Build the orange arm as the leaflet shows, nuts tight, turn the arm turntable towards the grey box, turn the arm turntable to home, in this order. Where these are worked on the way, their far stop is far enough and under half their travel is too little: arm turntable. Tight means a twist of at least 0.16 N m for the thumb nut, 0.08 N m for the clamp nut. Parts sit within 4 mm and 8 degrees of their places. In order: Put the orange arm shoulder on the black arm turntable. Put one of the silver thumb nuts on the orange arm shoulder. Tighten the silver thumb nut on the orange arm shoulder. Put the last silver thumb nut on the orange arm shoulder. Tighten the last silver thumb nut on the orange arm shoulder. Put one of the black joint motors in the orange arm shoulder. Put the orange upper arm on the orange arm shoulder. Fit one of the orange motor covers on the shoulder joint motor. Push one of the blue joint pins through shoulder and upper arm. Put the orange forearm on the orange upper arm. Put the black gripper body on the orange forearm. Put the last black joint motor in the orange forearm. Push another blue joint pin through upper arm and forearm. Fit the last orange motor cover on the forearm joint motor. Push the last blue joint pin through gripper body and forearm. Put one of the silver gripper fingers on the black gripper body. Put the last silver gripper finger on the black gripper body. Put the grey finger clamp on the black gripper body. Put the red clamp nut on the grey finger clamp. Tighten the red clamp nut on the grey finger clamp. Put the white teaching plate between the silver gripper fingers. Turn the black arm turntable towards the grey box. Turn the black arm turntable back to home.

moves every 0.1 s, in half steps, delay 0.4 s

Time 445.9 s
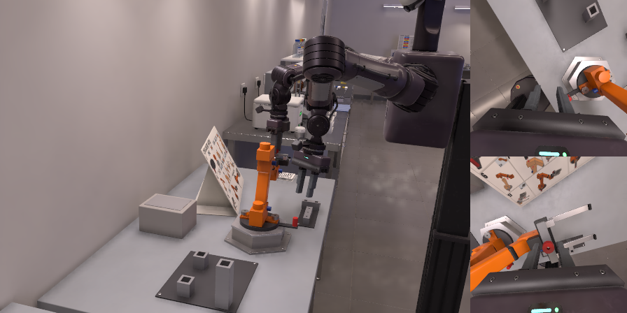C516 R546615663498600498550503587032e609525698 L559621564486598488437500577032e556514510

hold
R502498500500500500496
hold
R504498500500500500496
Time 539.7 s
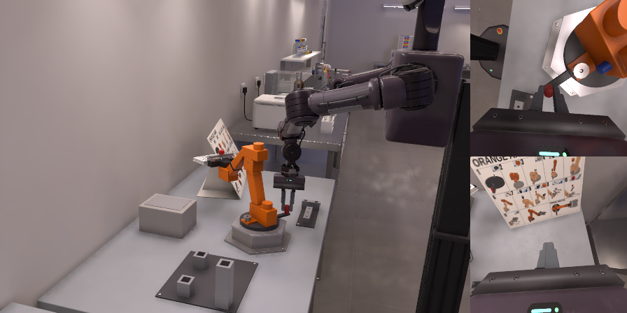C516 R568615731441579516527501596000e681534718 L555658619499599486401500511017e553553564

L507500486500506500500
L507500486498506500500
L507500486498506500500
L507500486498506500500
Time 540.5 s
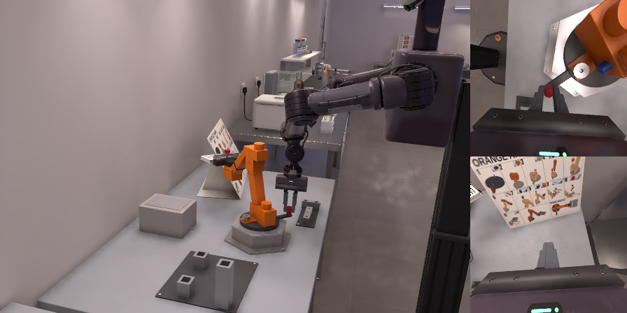C516 R568615731441579516527501596000e681534718 L556658616497599486402500521017e553552562

L507500486498506500500
L507500486500506500500
L507500486500506500500
L507500486498506500500
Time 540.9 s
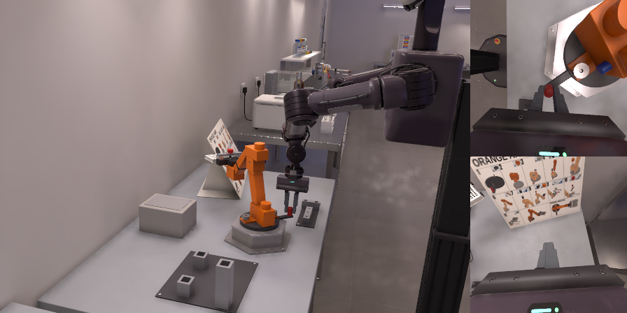C516 R568615731441579516527501596000e681534718 L557658615496599487403500526017e552551560

L507500486498506500500
L507500486500506500500
L507500486500506500500
L507502486500506500500
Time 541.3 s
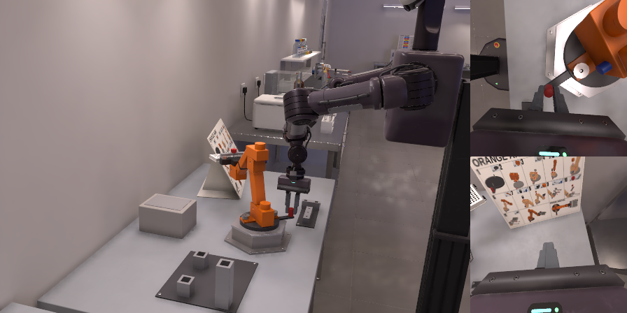C516 R568615731441579516527501596000e681534718 L558658613496599487405500531017e552551559

L507502486500506500500
L505502486500506500500
L505502486500506500500
L505502486498506500500
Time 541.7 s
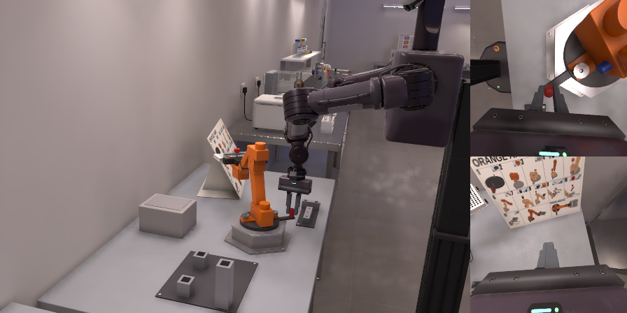C516 R568615731441579516527501596000e681534718 L558658611495599487407500536017e551550558

L505502486498506500500
L505502488
hold
hold
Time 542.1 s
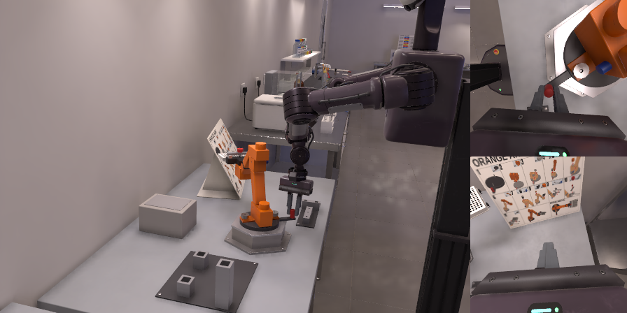C516 R569615731441579516527501596000e681534718 L559658610494599487409500541017e551550557

L505502490500500500500
L505502488500502500500
L505502486500504500500
L505502484500506500500
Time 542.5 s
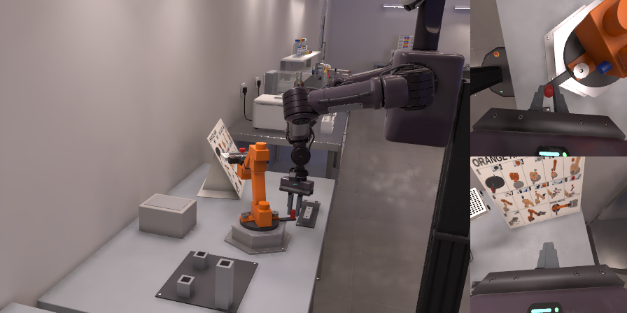C516 R568615731441579516527501596000e681535718 L559658609494599487410500544017e551550556

L505502484500506500500e500494502
L505502486500506500500
L505502486500506500500
L505502486498506500500
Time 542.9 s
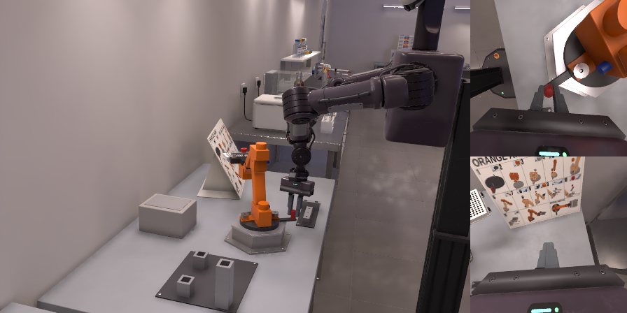C516 R568615731441579516527501596000e681535718 L559658608493599488412500547017e550549555

L505502486498506500500
L505502484500506500500
L505502484500506500500
L505502484500504500500
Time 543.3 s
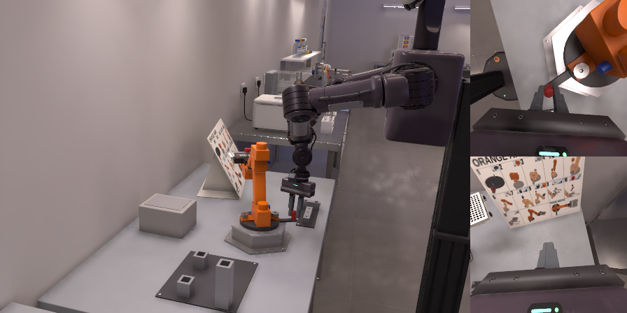C516 R568615731441579516527501596000e681534718 L560658606493599488414500552017e550548555

L505502484500506500500
L503502484500506500500
L503502486500504500500
L503502486498504500500
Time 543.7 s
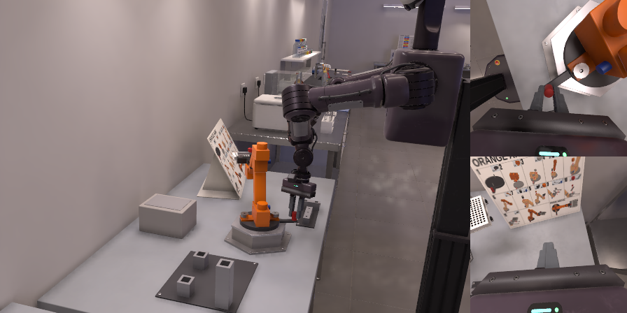C516 R568615731441579516527501596000e681534718 L560658605492599488417500556017e550547553

L503502486498506500500
L503502484500506500500
L503502484500506500500
L503502486500506500500
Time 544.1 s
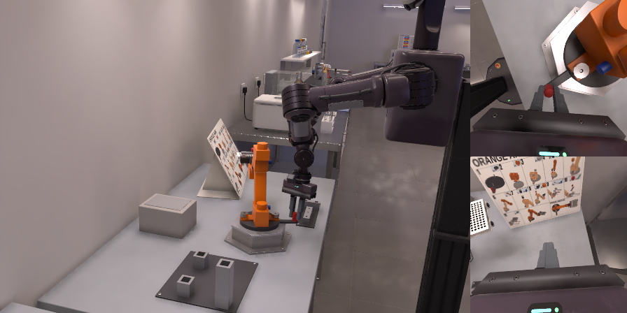C516 R568615731441579516527501596000e681534718 L560658603492599489420500560017e549547552

L503502486500506502500
L503502486500506502500
L503502486500506500500
L503502486500506500500
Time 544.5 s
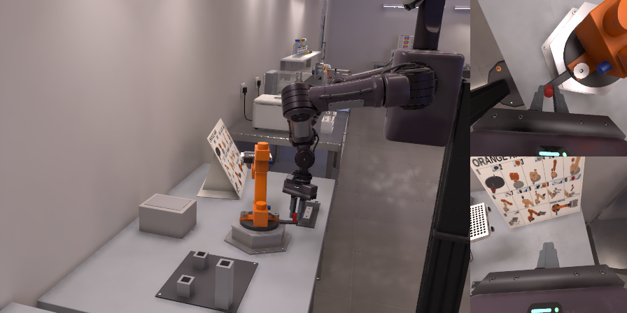C516 R568615731441579516527501596000e681534718 L560658602491599489423500564017e549546551

L503502484500506500500
L503502484500506500500
L503502484500506500500
L503502486500506500500
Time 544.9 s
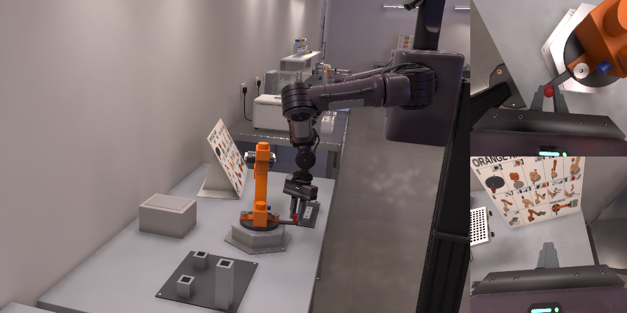C516 R568615731441579516527501596000e681534718 L560658600490599490427500568017e549546549

L503502486500506500500
L503502486500506500500
L501502486500506500500
L501502486500506500500
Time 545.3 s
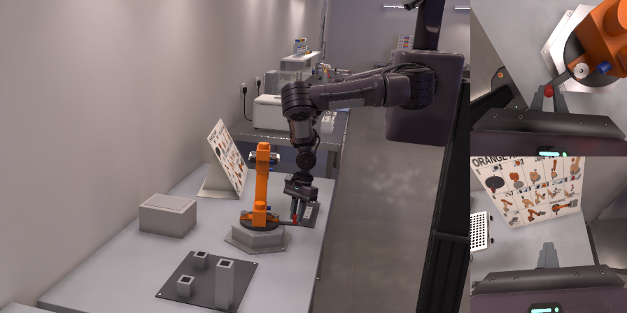C516 R568615731441579516527501596000e681534718 L560658598490599490430500572017e548545548

L501502486500506500500
L501502484500506502500
L501502484500506502500
L501502486500506500500
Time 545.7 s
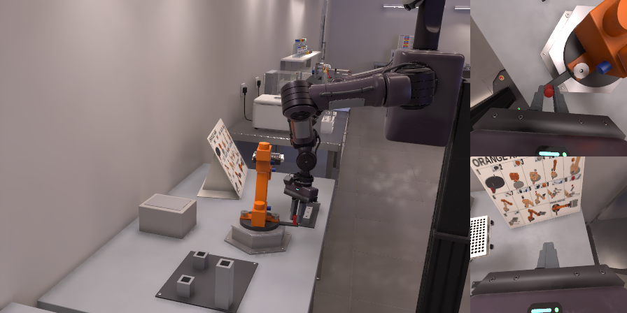C516 R568615731441579516527501596000e681534718 L560658597489599491434500575017e548544547

L501502486500506500500
L501502486500506500500
L501502486500506500500
L501502486500504500500
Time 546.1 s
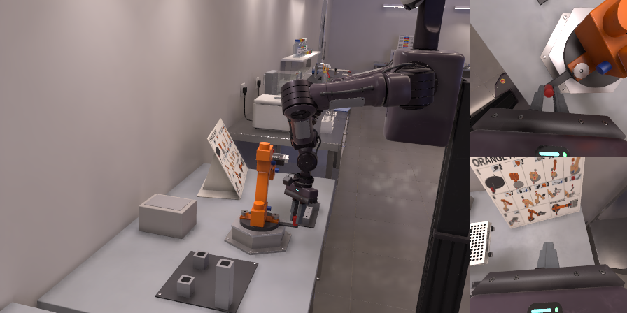C516 R568615731441579516527501596000e681534718 L559658595488599491438500579017e548544545

L501502488500504500500
hold
L503504490500502500500
hold
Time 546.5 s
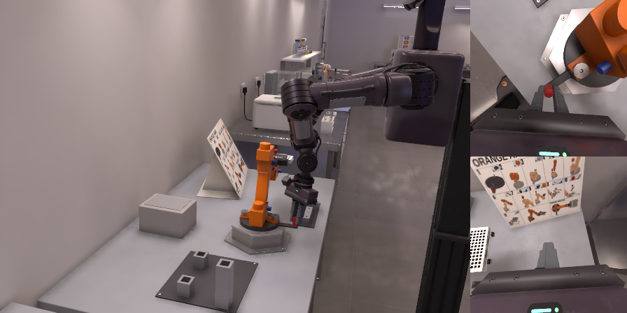C516 R568615731441579516527501596000e681534718 L559658593488599492443500582017e548543544

hold
L503504492
L503504492500500500516
hold
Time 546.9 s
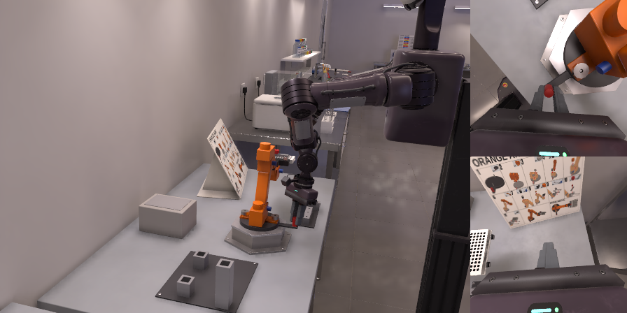C516 R568615731441579516527501596000e681534718 L559658593488599492444500583017e548543543

hold
hold
hold
hold
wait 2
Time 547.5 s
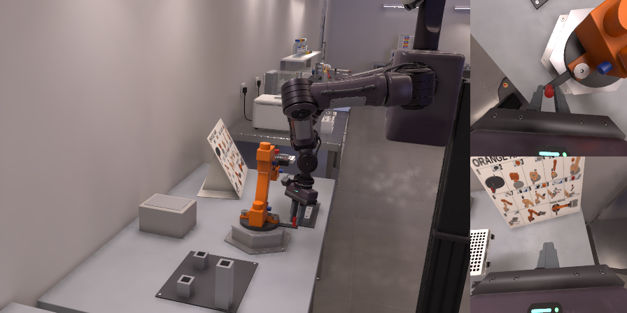C516 R568615731441579516527501596000e681534718 L559659592488599492444500583029e548543543

hold
L500484498
L500466496e496474498
L501448490
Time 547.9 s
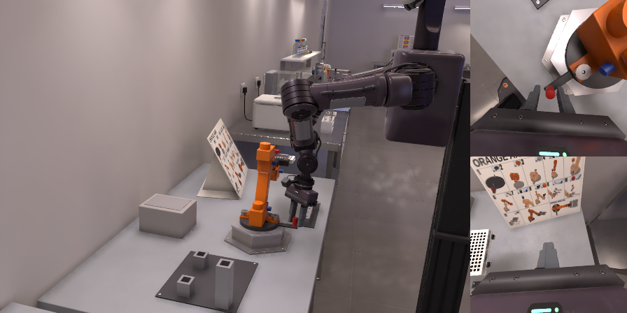C516 R568614731441579516527501596000e681534718 L559659592488599492444500583033e548543543

L501438480500500500503
L503440458
L505448434500502500505
L506454422
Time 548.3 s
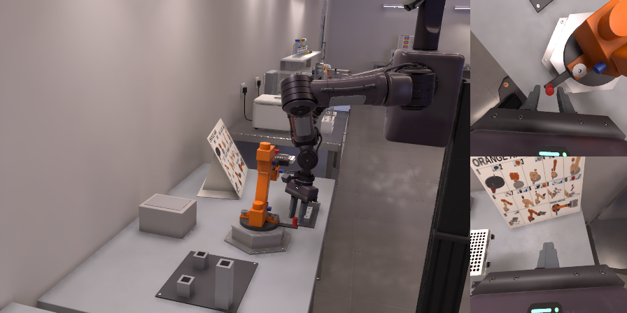C516 R568615731441579516527501596000e681534718 L559654592488599492444500583033e547540542

L506458420e516466423
L506458420
L506458420498502500505e535482404
L506462418
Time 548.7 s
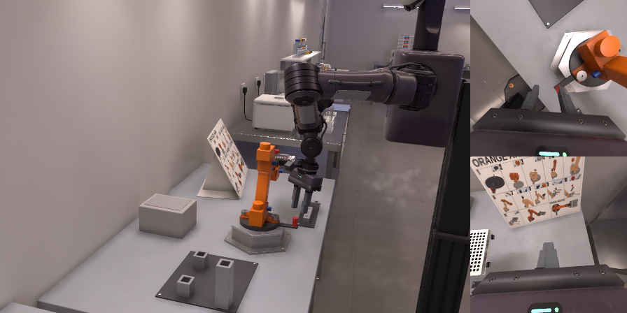C516 R568615731441579516527501596000e681535718 L560641582488599493445499584038e548531531

L504464418
L502466416500502500500
L502470414500502500505
L502472414
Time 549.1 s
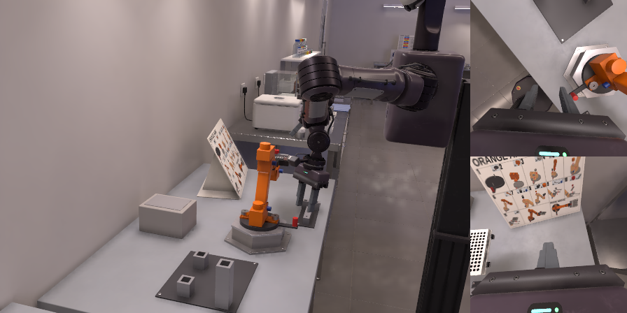C516 R568615731441579516527501596000e681535718 L561632564488599492446500584043e554525510

L504476414500500500503
L502480414e620548429
L500482412e616534448
L501484410498498500500e611514464
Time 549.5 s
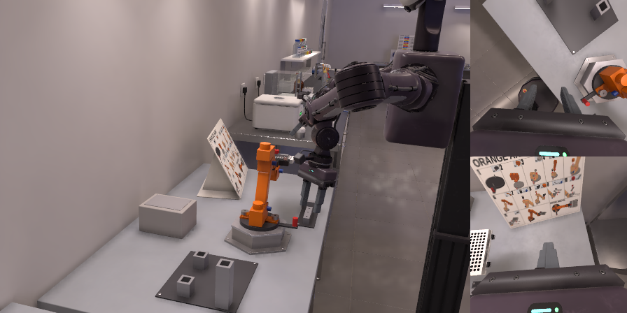C516 R568614731441579516527501596000e681535718 L561625546488599493447499585048e571526485

L499482402496498500505e608498474
L499482410e593480485
L500488414500500500500e579468492
Re498504500 L500488420e566464499
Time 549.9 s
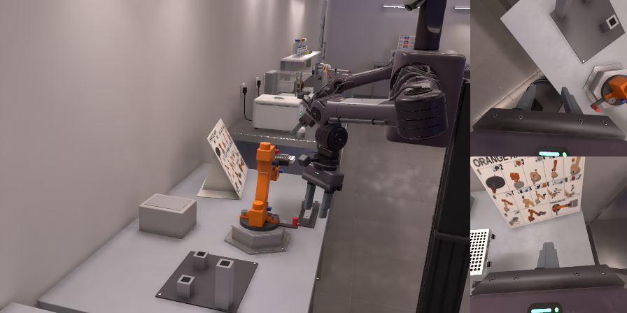C516 R569615731441579516527501596000e681534718 L562621528488599493447499585051e598536469

L499488430500500500503e552462502
L500490446e532464504
L501492462e518472503
L501496480e508484503
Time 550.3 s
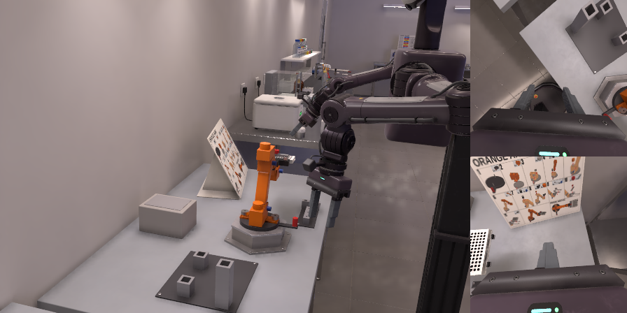C516 R568615731441579516527501596000e680534718 L562617507488599493446500584056e622533465

hold
L502500498
hold
hold
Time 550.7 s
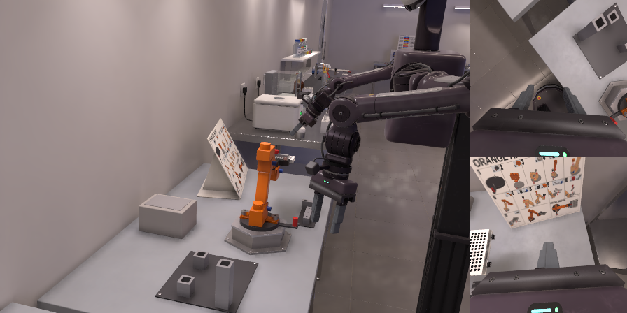C516 R568614731441579516527501596000e681535718 L561615496488599493446500584059e630525466

hold
hold
L504500502
hold
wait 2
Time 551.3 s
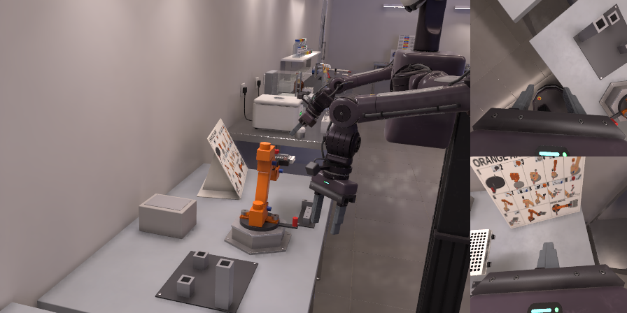C516 R568614731441579516527501596000e681535718 L561615496488599492446500584059e631524466

B502498500
B507490500
B513479500
B520469500
B526461500
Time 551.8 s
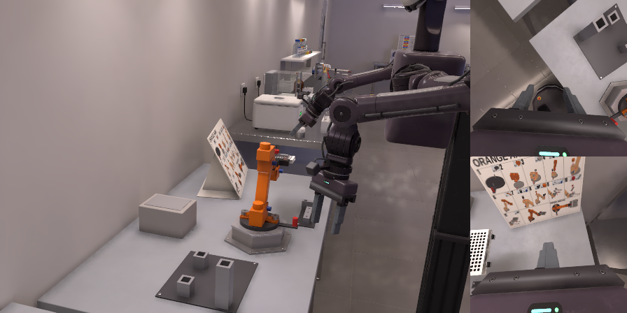C516 R568614731441579516527501596000e681535718 L562615496488599492446500584059e631524466

B531455500
B533451500
B534449500
B533451500
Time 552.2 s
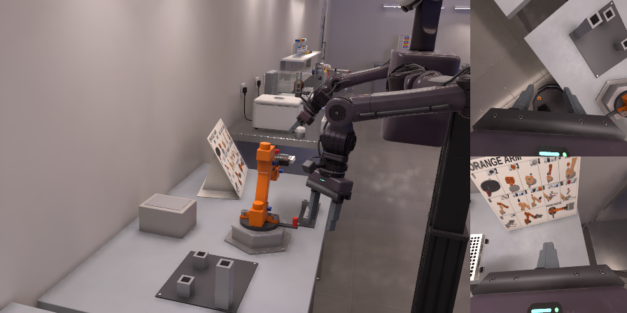C516 R566614739441579517527500596000e678535728 L560616505488599493446500584059e628525476

B531454500
B527459500
B522467500
B516476500
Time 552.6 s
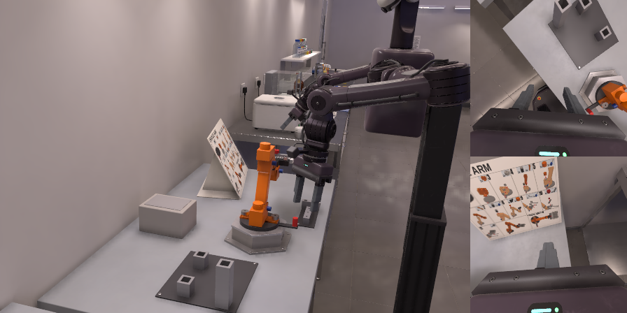C516 R560615766441579516527501596000e673535753 L553615532488599492446500584059e622525501

B510486500
hold
hold
hold
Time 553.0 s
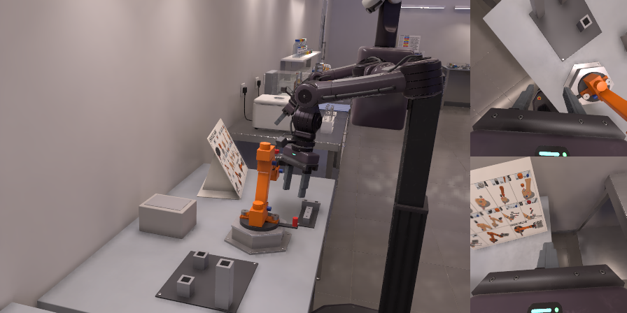C516 R555615789441579516527501596000e668535775 L549615554488599492446500584059e618524523

hold
hold
hold
hold
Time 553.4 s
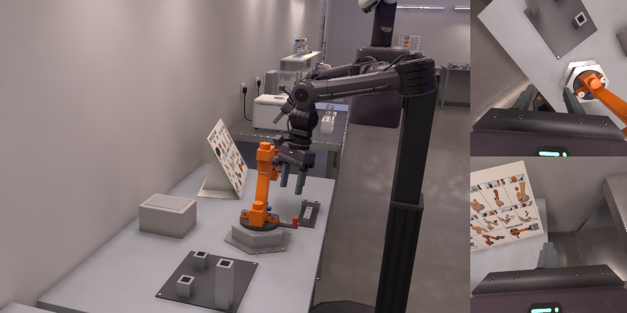C516 R554614792441579516527501596000e667535779 L548615557488599492446500584059e617524527

hold
hold
hold
R490502501
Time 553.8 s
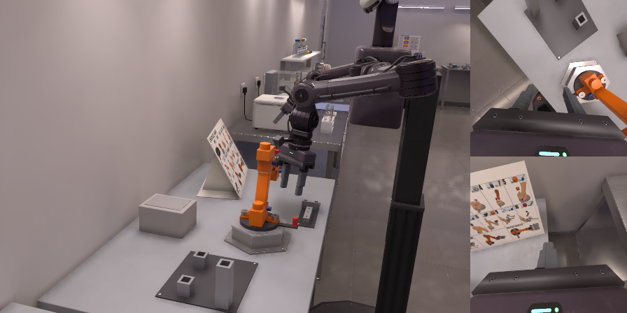C516 R554615792441579516527501596000e667535779 L547615557488599492446500584059e616525527

R476508504500498502500
R464512505502496504500
R455514509502498506500
R447514510501498508500
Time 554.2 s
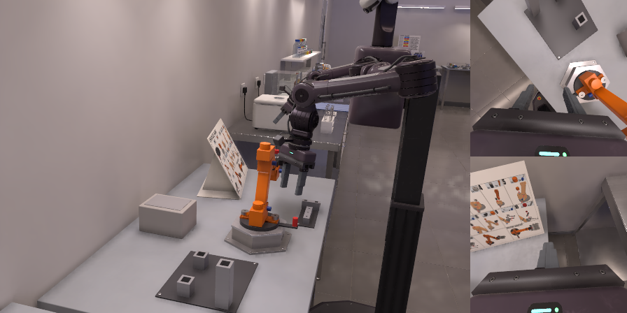C516 R554614791441579516527501596000e667535779 L548615557488599493446500584059e617524527

R441516510501496508500
R441518510502496506500
R439516512503496508500
R439516512503496508500
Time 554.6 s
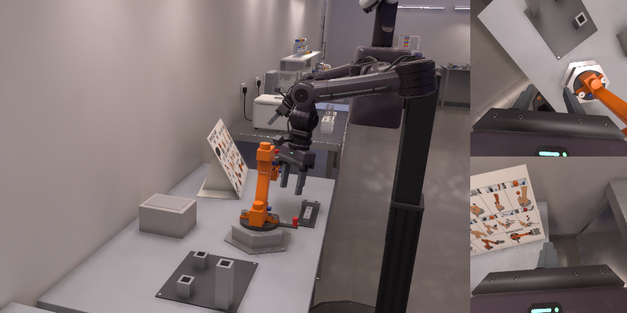C516 R546617793438577516526501597000e660537780 L547615557488599492446500584059e616525527

R441518512501496508500
R441516512501496508500
R441516512503496508500
R439518512503496508500e437516485
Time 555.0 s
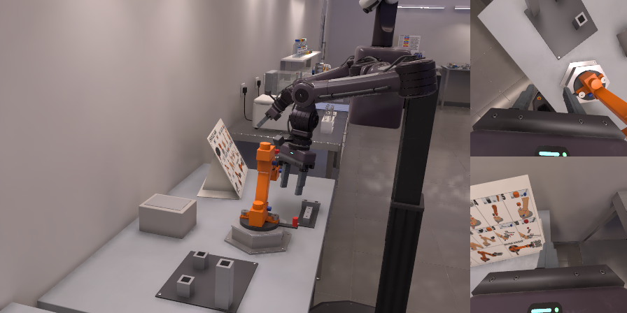C516 R532621796434573515523501597000e648540781 L548615557488599492446500584059e617524527

R441520510502496506500
R447518508502498504500
R458520505
R468516504500500502500
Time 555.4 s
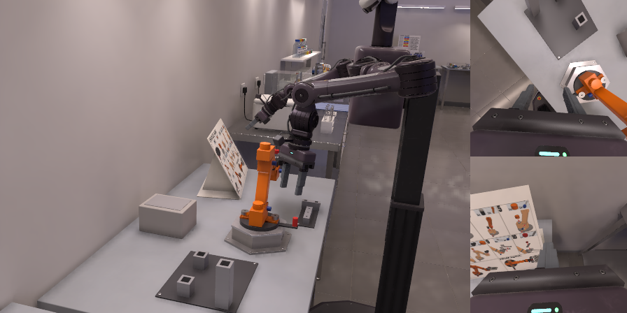C516 R518626798429569514519501598000e635544779 L548615557488599492446500584059e617524527

R480512505500500502500
R492504503
R498498500
hold
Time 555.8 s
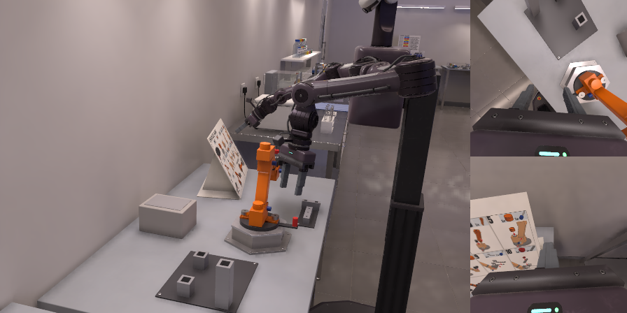C516 R505631800427567513517500598000e622548775 L547615557488599492446500584059e617524527

hold
hold
hold
R504500500
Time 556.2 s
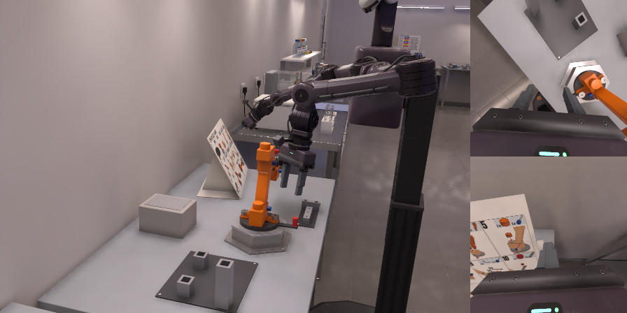C516 R502632801426566513517501598000e618550773 L548615557488599493446500584059e617524527

R504500502
hold
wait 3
R500500500
R496504502
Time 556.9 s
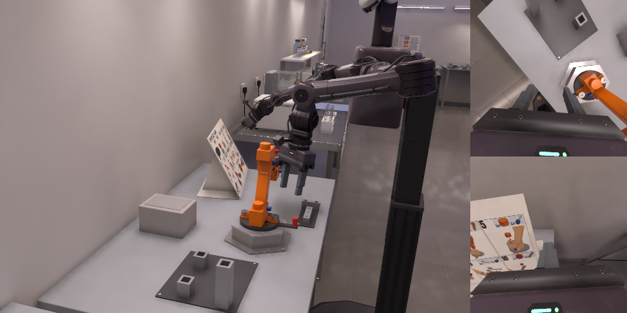C516 R502633801426566513517501598000e618550773 L548615557488599493446500584059e617524527

R494504502
R492504499
R494504500
R494504500
R494504502
R494504502
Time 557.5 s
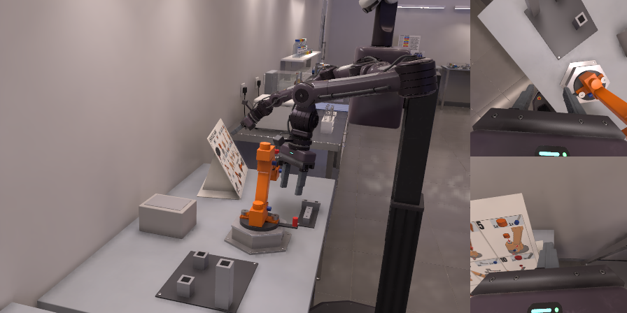C516 R501633801426566512517501599000e616551772 L548615557488599493446500584059e617524527

R494504500
R494504500
R494504500
R492504497
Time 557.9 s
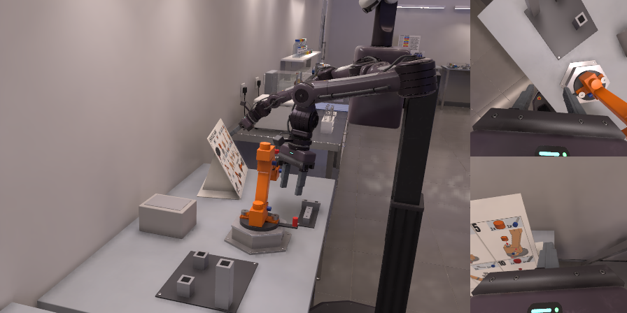C516 R499635801426566513517501598000e614552770 L548615557488599493446500584059e617524527

R494502498
R496502494
R499500490
R501498490
